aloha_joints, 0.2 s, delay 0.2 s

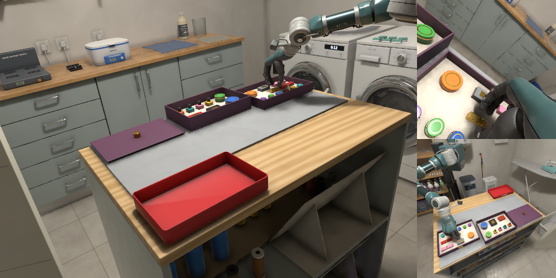R joints 102 125 -114 100 -128 50 -131, 231 -677 62, -1 0 -100, 52 -85 0, 25, tips 15 27 124, 24 67 125, 6 67 125, -10 40 66, -22 39 59. Torso joints 726. Base. Camera 514 498 449, 0 -89 -45, -99 6 -10
[1.779, 2.186, -1.986, 1.754, -2.230, 0.870, -2.287, 0.26, 0.015, 0.027, 0.124, 0.024, 0.067, 0.125, 0.006, 0.067, 0.125, -0.010, 0.040, 0.066, -0.022, 0.039, 0.059, 0.726, 0.000, 0.000, 0.000]

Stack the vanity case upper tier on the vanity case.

[1.784, 2.177, -2.012, 1.744, -2.244, 0.853, -2.270, 0.26, 0.015, 0.027, 0.124, 0.024, 0.067, 0.126, 0.006, 0.066, 0.124, -0.011, 0.040, 0.066, -0.021, 0.039, 0.059, 0.726, 0.000, 0.000, 0.000]
